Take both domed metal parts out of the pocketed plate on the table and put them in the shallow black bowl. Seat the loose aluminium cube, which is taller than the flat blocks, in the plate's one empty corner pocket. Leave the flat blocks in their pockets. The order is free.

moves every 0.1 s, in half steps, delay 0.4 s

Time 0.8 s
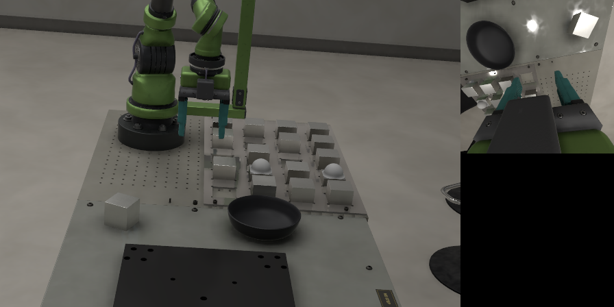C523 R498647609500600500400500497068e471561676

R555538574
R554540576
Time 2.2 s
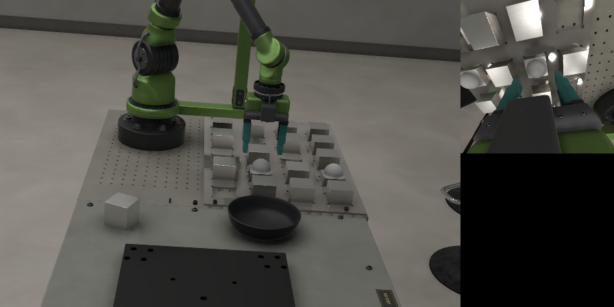C523 R530672654500600500400500497068e481561683

R502546490
R500552497
R500546500
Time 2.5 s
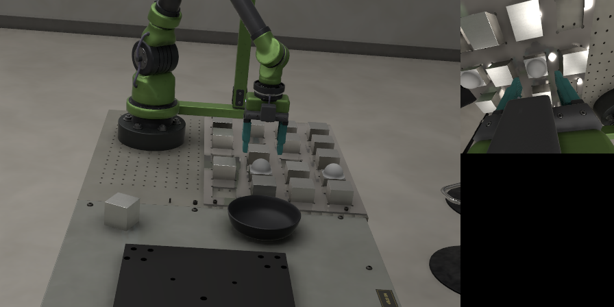C523 R530673653500600500400500497068e482561682

R500532500
R500516500
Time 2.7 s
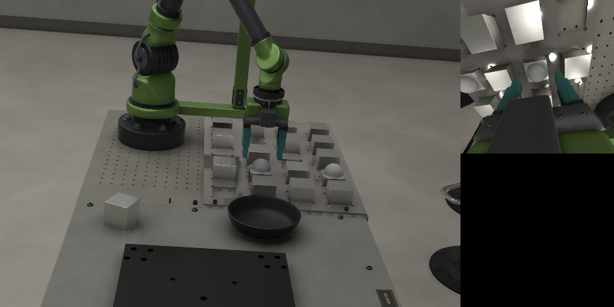C523 R530677652500600500400500497068e485563678

hold
hold
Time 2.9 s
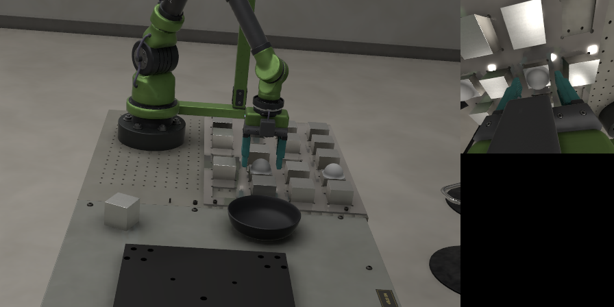C523 R530682652500600500400500497068e488565676

R500500500500500500460
R500500500500500500460
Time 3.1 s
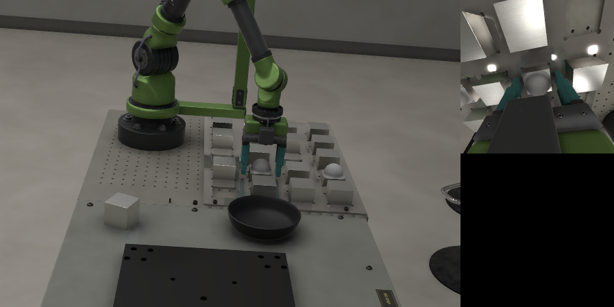C523 R530685652500600500400500497068e489566675

R500500500500500500460
hold
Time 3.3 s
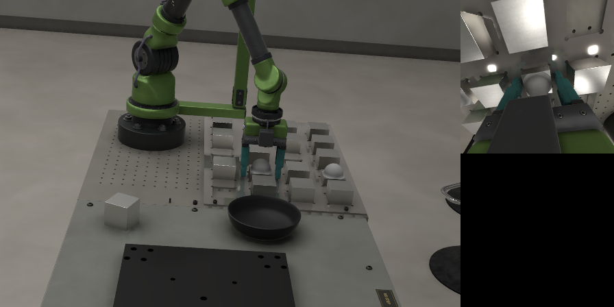C523 R530686652500600500400500497068e489566675

R500500500500500500460
R500500500500500500460
R500496500500500500490
R500480500500500500490
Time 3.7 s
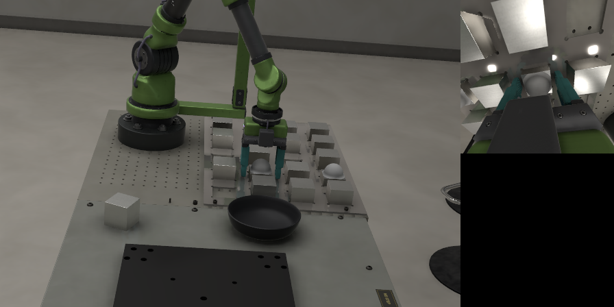C523 R530686652500600500400500497050e489566675

R500458497500500500490
R501440477
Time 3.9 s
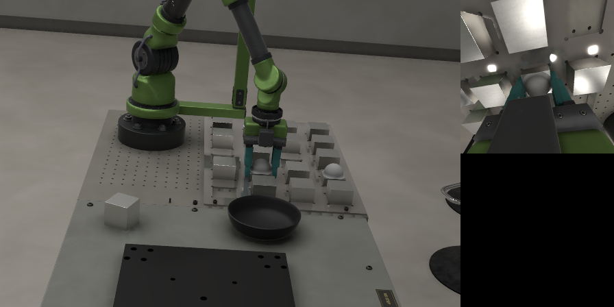C523 R530686652500600500400500497050e489566675

R499432455
R499452428
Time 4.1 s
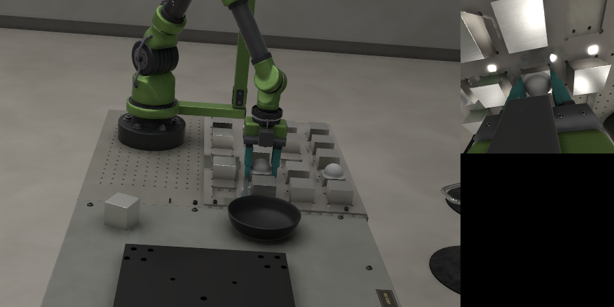C523 R530685652500600500400500497050e488565675

R499482408
R498496398
